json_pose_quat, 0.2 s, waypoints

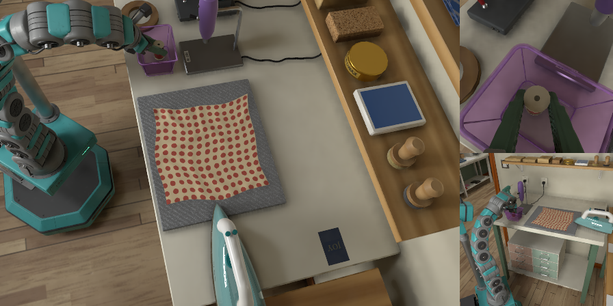R 349 378 948, 20 55 -81, 94 -35 0, 30. Camera 823 -215 1976, -11 37 -92, 86 51 10
{"arm": {"position": [0.349, 0.378, 0.948], "rotation": [0.176, -0.781, -0.543, -0.254], "gripper": 0.030}}

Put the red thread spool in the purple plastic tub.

{"arm": {"position": [0.350, 0.379, 0.943], "gripper": 0.045}}
